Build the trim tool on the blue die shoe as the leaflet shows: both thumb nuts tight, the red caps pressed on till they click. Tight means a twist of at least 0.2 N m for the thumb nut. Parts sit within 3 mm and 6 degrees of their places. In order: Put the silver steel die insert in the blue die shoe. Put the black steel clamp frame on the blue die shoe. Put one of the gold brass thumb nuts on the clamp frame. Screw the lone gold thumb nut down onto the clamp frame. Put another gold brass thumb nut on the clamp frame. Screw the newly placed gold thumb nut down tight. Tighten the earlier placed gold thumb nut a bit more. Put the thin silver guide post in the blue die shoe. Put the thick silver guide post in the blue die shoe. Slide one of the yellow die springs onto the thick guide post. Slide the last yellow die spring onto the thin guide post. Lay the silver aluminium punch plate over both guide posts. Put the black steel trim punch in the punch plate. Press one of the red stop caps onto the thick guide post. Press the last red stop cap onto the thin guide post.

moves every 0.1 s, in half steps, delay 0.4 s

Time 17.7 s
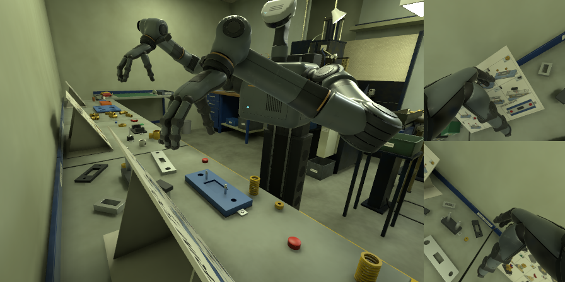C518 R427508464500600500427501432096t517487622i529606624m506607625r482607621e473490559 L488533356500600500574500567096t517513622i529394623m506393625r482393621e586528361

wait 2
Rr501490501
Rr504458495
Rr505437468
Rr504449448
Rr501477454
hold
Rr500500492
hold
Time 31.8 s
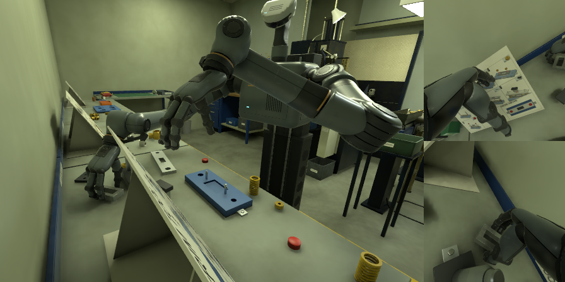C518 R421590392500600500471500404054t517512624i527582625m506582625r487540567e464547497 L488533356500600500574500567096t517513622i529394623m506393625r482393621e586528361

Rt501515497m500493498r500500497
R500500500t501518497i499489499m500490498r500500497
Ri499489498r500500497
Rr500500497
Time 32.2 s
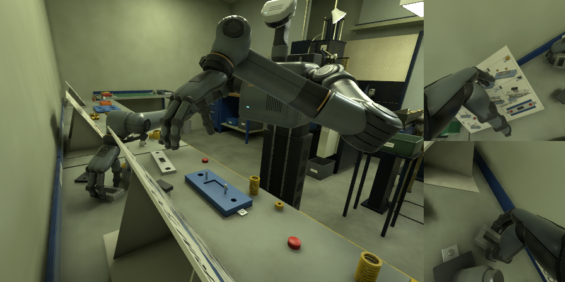C518 R421590392500600500471500404043t517518624i526578625m506577624r487540565e464546497 L488533356500600500574500567096t517513622i529394623m506393625r482393621e586528361

Ri499490498r500500497
R500498500
R501492501t502518496r500501498
R504482502e493492507
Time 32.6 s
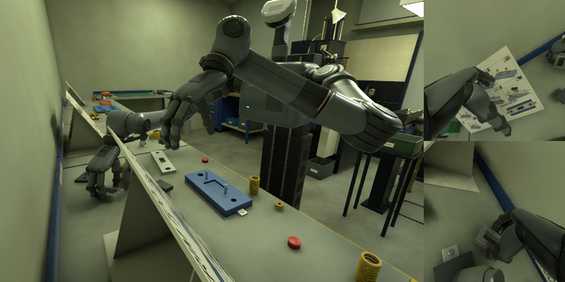C518 R421590392500600500471500404041t517519624i526576625m506576624r487540561e464547497 L488533356500600500574500567096t517513622i529394623m506393625r482393621e586528361

R516468499500504500500
R531456495500508500500r500501499
R554450493500514500500
R574450494500518500500
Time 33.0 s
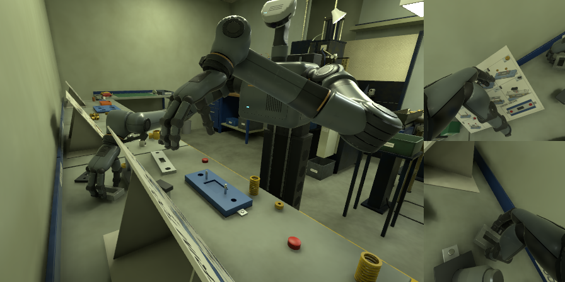C518 R422590392500600500471500404041t516519624i526576625m506576624r487541558e464546497 L488533356500600500574500567096t517513622i529394623m506393625r482393621e586528361

R591460494500522500500
R602472498500524500500
R608482501500524500500
R609488505500524500500
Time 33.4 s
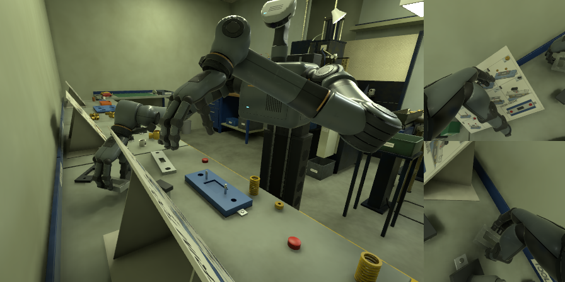C518 R430581391500600500463500407041t517519624i526576625m506576624r487542557e463546499 L488533356500600500574500567096t517513622i529394623m506393625r482393621e586528361

R609492508501524499500
R610496509501524499500
R610494512501522499500
R610494515501522499500
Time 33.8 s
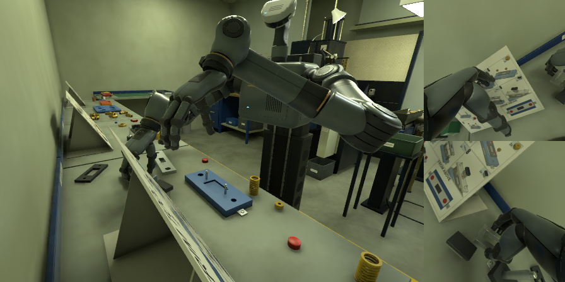C518 R452575391500600500447499415041t517519624i526576625m506576624r487542557e466551499 L488533356500600500574500567096t517513622i529394623m506393625r482393621e586528361

R608496519501524499500e534522469
R608498522501524499500e537520466
R603502522501522501500
R593508520501518501500
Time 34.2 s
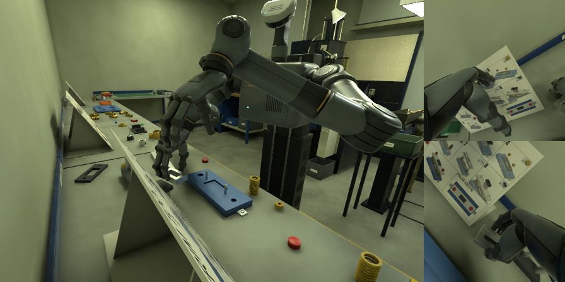C518 R475574393500600499433500426041t517519624i526576625m506576624r487542557e473558495 L488533356500600500574500567096t517513622i529394623m506393625r482393621e586528361

R570520516501514499500
R551528513501510499500
R528532507501506499500
R511530503
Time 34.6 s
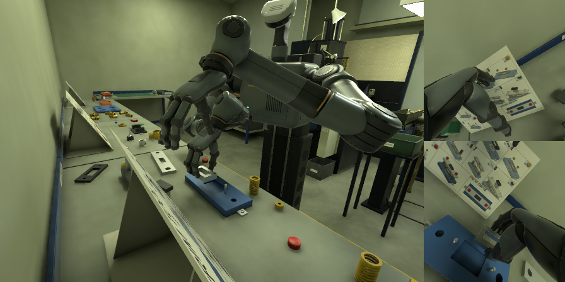C518 R495574397500600499422499438041t517519624i526576625m506576624r487542557e481563489 L488533356500600500574500567096t517513622i529394623m506393625r482393621e586528361

R501522501
R500510500
hold
R501500501
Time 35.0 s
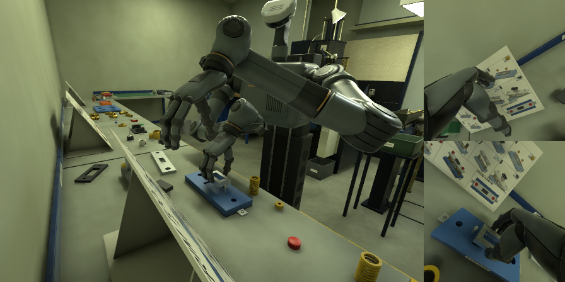C518 R507581400500600500417500445041t517519624i526576625m506576624r487542557e487567487 L488533356500600500574500567096t517513622i529394623m506393625r482393621e586528361

hold
hold
hold
R497498500
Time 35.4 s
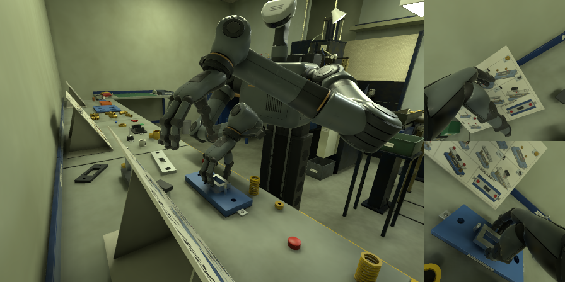C518 R507583400500600500417500444041t517519624i526576625m506576624r487542557e488567489 L488533356500600500574500567096t517513622i529394623m506393625r482393621e586528361

R494498500503500500500
R494500500
R496500501503500500500
R496502501
R496504501
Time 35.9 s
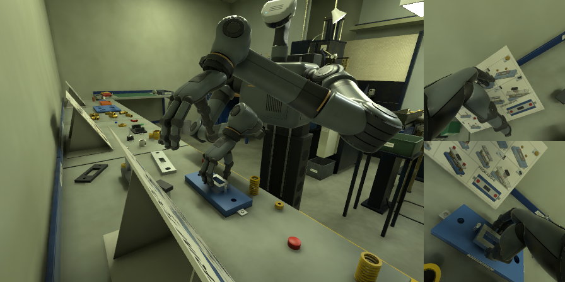C518 R506584400500600500417500444041t517519624i526576625m506576624r487542557e488568489 L488533356500600500574500567096t517513622i529394623m506393625r482393621e586528361

R496504501
R496504501
R497506500
R500508500e494496503
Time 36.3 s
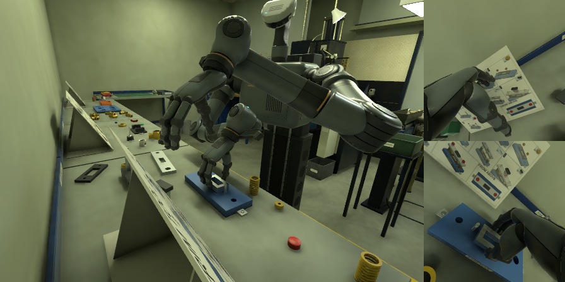C518 R505584400500600502417501444041t517519624i526576625m506576624r487542557e488567489 L488533356500600500574500567096t517513622i529394623m506393625r482393621e586528361

hold
R503500500
hold
hold
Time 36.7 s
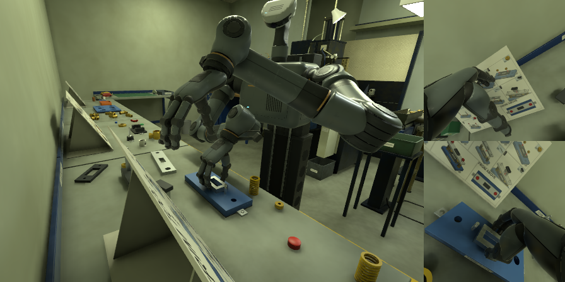C518 R505586400500600502417502444041t517519623i526576625m506576624r487542557e487567489 L488533356500600500574500567096t517513622i529394623m506393625r482393621e586528361

R501502501t501514497i500493499m500493498
Rt500505500i500498500m500498500
Rt500499500i500501500m500501500
R500502500t500499500i500501500m500501500
Rt500498500i500502500m500502500
Rt500498500i500503500m500502500
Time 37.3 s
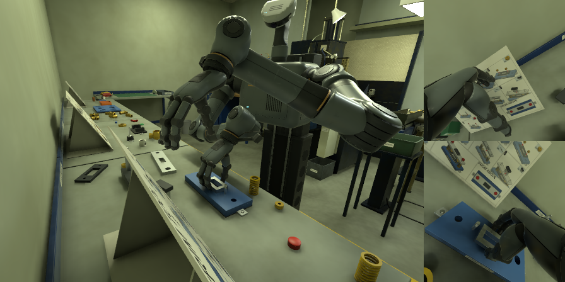C518 R505586400500600501417501444041t517519623i526576625m506576624r487542557e487567490 L488533356500600500574500567096t517513622i529394623m506393625r482393621e586528361

Rt500494500i501506500m500506500r500499501
Ri501507500m500507500r500499505
Ri501507500m500507500r500499505
Ri501505500r500499506
Rr500499505
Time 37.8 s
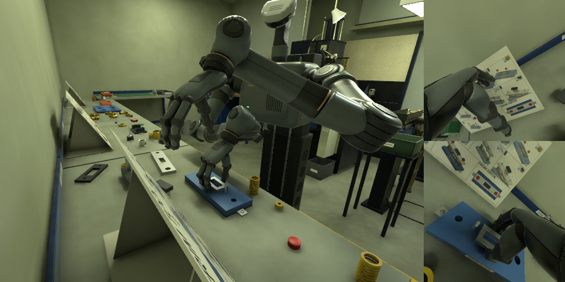C518 R505586400500600502417501444046t516516624i526579624m506579624r487542557e487567490 L488533356500600500574500567096t517513622i529394623m506393625r482393621e586528361

hold
Rr500500502
Rr500500501
Ri500500501m500501501
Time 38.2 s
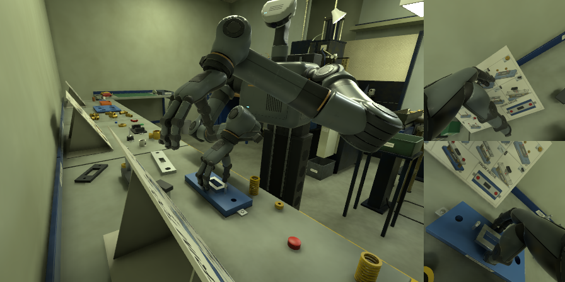C518 R505586400500600502417501444058t516511624i527585624m506585624r487541562e487567490 L488533356500600500574500567096t517513622i529394623m506393625r482393621e586528361

Ri500499501m500500501
hold
R500502500i500498500
hold
R500500500i500498499m500499500 L501498499
R499492501 L510494496500502500500
R494482503i500499500 L522486491500506500500
R483464511500506500500i500499500m500499500 L540474484500510500500
R471452519500512500500t501497500i500502500m500502500 L555464476500514500500
R470456520500512500500t501494500i501505500m500505500e484490498 L550468480500512500500
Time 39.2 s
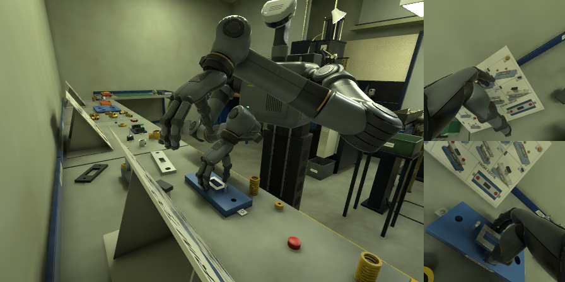C518 R505586400500600502417501444058t516510624i527585625m506585625r487540566e487567490 L488533356500600500574500567096t517513622i529394623m506393625r482393621e587528361

R475468515499508501500e417432493 L537474484500510500500
R473476515500508500500e391402495 L529480487500508497500
R465478519503512500500e428424502 L526480487500506497500
R471478519501512499500i500501500e456448506 L530480488500506500500
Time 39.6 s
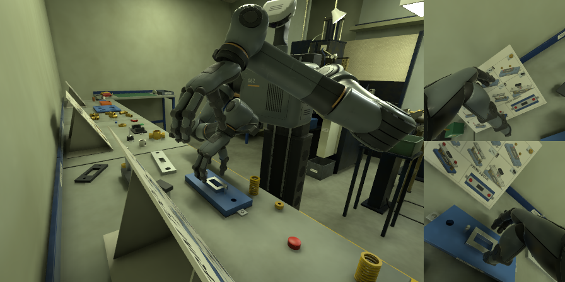C518 R501579402501600502415501448057t516510624i527583625m506584625r487540566e486566489 L496528353499600500578501562096t517513622i529394623m506393625r482393621e594527360

R471472519500510500500e459448511 L537478487500508500500
R445462529500516500500e450434528 L547472480500512500500
R414452542500524500500e443422548 L553466478501514499500
R396454550500526500500e444408563 L542470483501512499500
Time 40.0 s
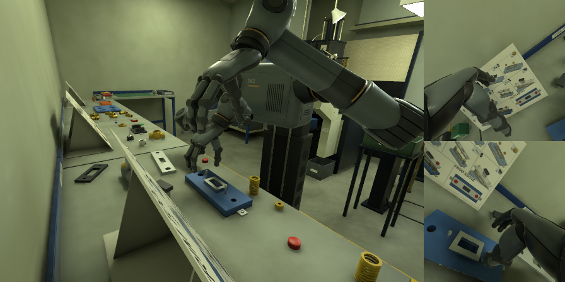C518 R495573406500600502411501455067t517505624i527588625m506589625r487540566e470552489 L503523349500600500582500557096t517513622i529394623m506393625r482393621e600525359

R391460547500524500500e451392571 L527480488499508499500
R387468543500522500500e465394574 L514490495
R384476540500520500500e484428570
R381486537500518500500e495458565
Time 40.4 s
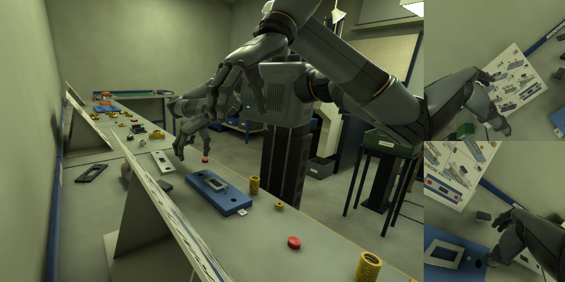C518 R483565412500600501406500466068t517504624i527589625m506589625r487540566e459538495 L513517345500600500587500550096t517513622i529394623m506393625r482393621e607524359

R380496533500516500500
R379508529499512501500
R380518524499510501500
R382528520499508501500
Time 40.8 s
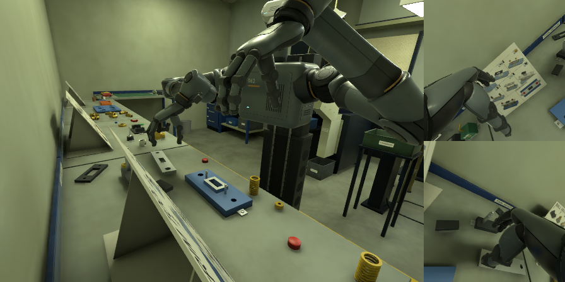C518 R458558422500600501401500483068t517504624i527589625m506589625r487540566e451518512 L517514344500600499589500547096t517513622i529394623m506393625r482393621e609523359

R383538516499506501500
R384548513500506503500
R388552509500504503500
R402550507499504501500
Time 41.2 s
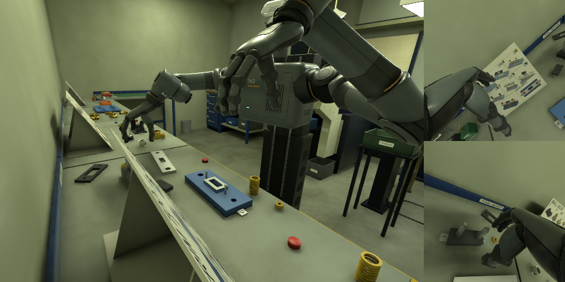C518 R435559428501600501400501492068t517504624i527589625m506589625r487540566e452514522 L517514344500600500588500547096t517513622i529394623m506393625r482393621e609523359

R422544505
R448534503500502503500
R469522502
R489510500
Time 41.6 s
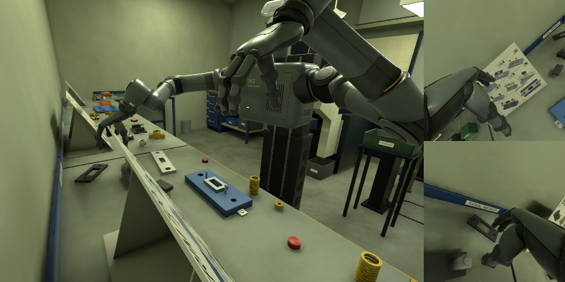C518 R407569432501600500400501497068t517504624i527589625m506589625r487540566e452517522 L517514344500600499588500547096t517513622i529394623m506393625r482393621e609523359

hold
R501500499
hold
hold
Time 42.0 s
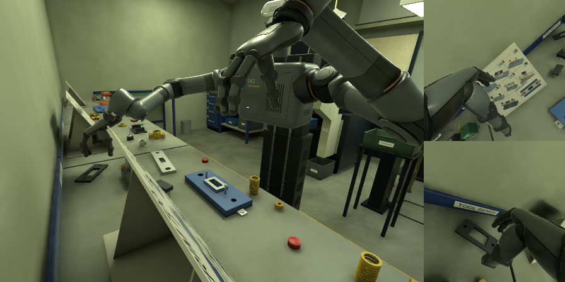C518 R394576433500600500400500499068t517504624i527589625m506589625r487540566e452521518 L517514344500600499588500547096t517513622i529394623m506393625r482393621e609523359

R496506496
R493514493
R488524487
R484534482
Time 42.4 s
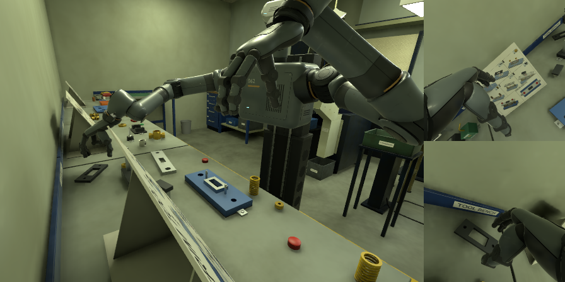C518 R394577433500600500400500499068t517504624i527589625m506589625r487540566e452521518 L517514344500600499588500547096t517513622i529394623m506393625r482393621e609523359

R484542482
R486544485
R492540491
R497532497t500503500i500498500m500498500
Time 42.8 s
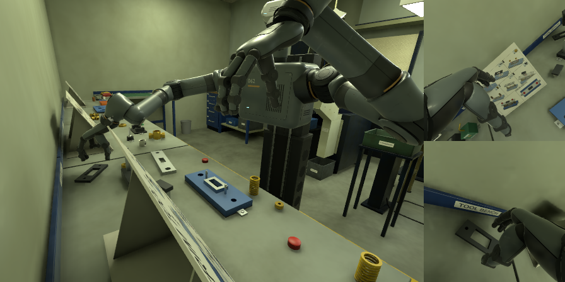C518 R391580431500600500400500499068t517504624i527589625m506589625r487540566e452522516 L517514344500600499588500547096t517513622i529394623m506393625r482393621e609523359

R500522500t500505500
R501514501t500502500
Rt500505500i500497500m500497499
Rt500499500i500499500m500499500
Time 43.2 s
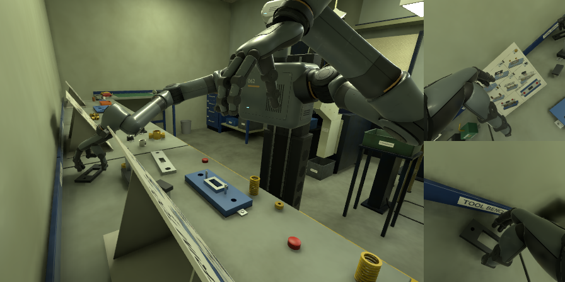C518 R389589428500600500400500499068t517504624i527589625m506589625r487540566e453527510 L517514344500600499588500547096t517513622i529394623m506393625r482393621e609523359

R500502500
Rt500505500i500495500m500495500
Rt500509500i499489500m500490500
Rt500504500i500498500m500498500
Rt500509499i500497500m500497499r500500498
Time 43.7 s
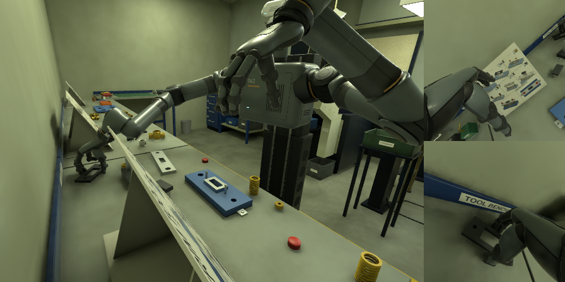C518 R389592428500600500400500499060t517509624i527586625m506586624r487540566e454529510 L517514344500600499588500547096t517513622i529394623m506393625r482393621e609523359

Rt501516498i500496499m500495498r500500497
Rt501517498i500494499
R499502501t501519498i499490499m500490499r500500497
Rr500500497
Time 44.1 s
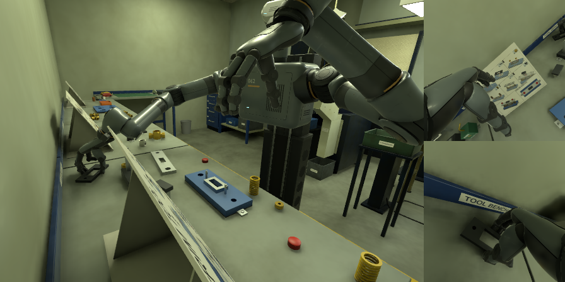C518 R389592428500600500400500499052t517512624i527581625m506581625r487540566e454529509 L517514344500600499588500547096t517513622i529394623m506393625r482393621e609523359

Rt501519497i499490499m500490498
Rm500490498r500500497
hold
R499498501500498500500
R500490500r500501498
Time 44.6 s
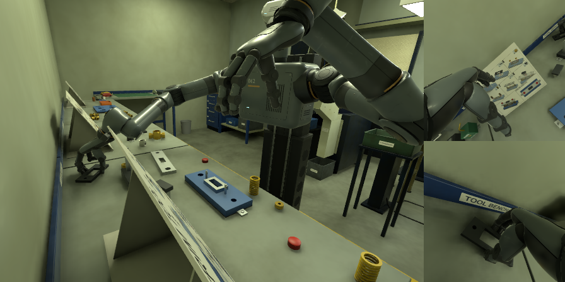C518 R389592428500600500400500499049t517514624i527580625m506580624r487540562e454529510 L517514344500600499588500547096t517513622i529394623m506393625r482393621e609523359

R506476497499498501500e496484507
R516456491499494501500
R532438481500488500500t502519497r500501499
R549424473500482500500
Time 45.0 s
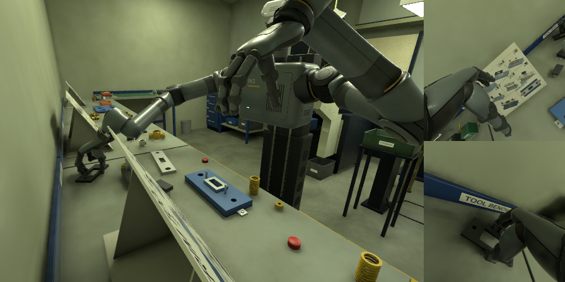C518 R389592428500600500400500498049t517514624i527580625m506580624r487540559e454528510 L517514344500600500588500547096t517513622i529394623m506393625r482393621e609523359

R561422465500478500500
R566426463500476500500
R574432459500474500500e494472500
R575432457500474500500e495470494
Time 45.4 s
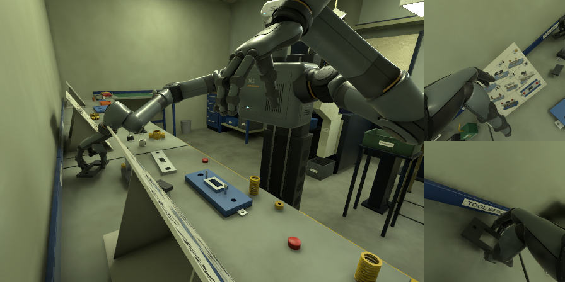C518 R391586427500600500400500495049t517514624i527580625m506580624r487541558e453525512 L517514344500600500588500547096t517513622i529394623m506393625r482393621e609523359

R579438456500476500500
R584446455500478500500
R588458453501480499500
R591470453501482499500
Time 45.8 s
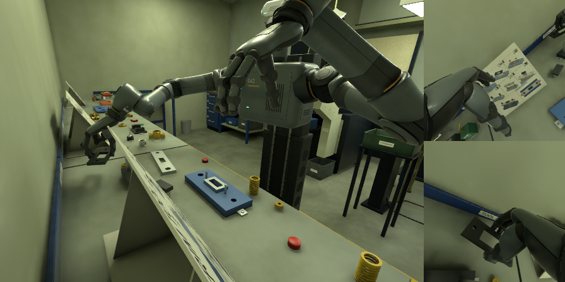C518 R406569418500600500403500476049t517514624i527580625m506580624r487542557e452519514 L517514344500600500588500547096t517513622i529394623m506393625r482393621e609523359

R593478454500484500500
R598488455500484500500e503500459
R598498455500486500500e504500455
R598504455499488499500
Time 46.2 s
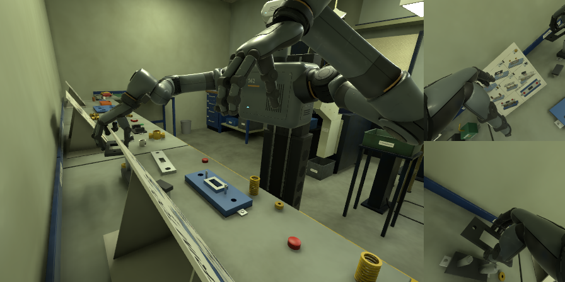C518 R424558408500600500408500460049t517514624i527580625m506580624r487542557e451516510 L517514344500600500588500547096t517513622i529394623m506393625r482393621e609523359

R595512455499490499500
R592520455500492500500
R591530453501494499500
R586534452e526518434
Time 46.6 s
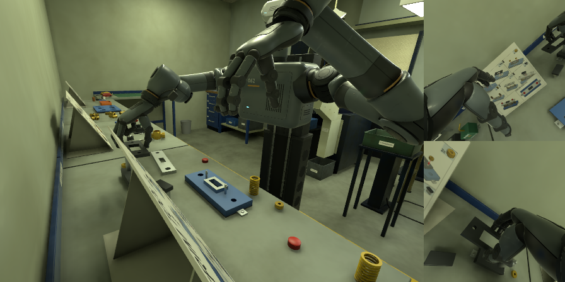C518 R442556399499600500413500451049t517514624i527580625m506580624r487542557e452517501 L517514343500600500588500547096t517513622i529394623m506393625r482393621e609523359

R578538454e529516437
R566536460e529516446
R549528470
R532516481
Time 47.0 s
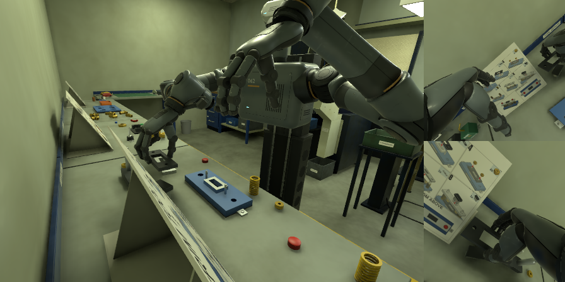C518 R465561388500600500417500444049t517514624i527580625m506580624r487542557e456521488 L517514344500600499588500547096t517513622i529394623m506393625r482393621e609523359

R517508492
hold
R500498500499502501500
R500496500
